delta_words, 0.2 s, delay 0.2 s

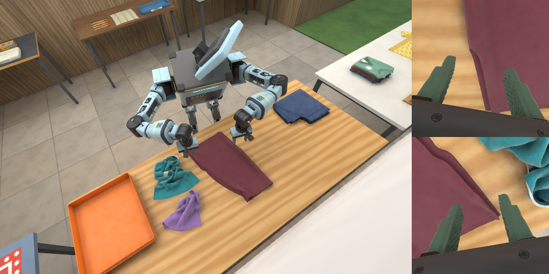R -168 941 534, -1 100 0, -97 -1 -25, 45. L 125 942 610, 0 100 0, -97 0 -25, 60. Base. Camera 1874, -7 82 56, 100 8 0

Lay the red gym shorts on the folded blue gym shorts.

R left 1 down 1 near 1 tipaway 0 L left 1 near 1 tipaway 0 B502439592
